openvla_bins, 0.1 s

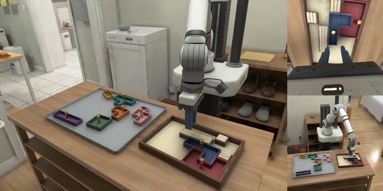R 156 89 694, 6 90 44, -50 41 -76, 32. Base. Camera 1378, -6 -89 -45

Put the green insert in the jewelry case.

116 126 134 128 116 120 75 128 128 128
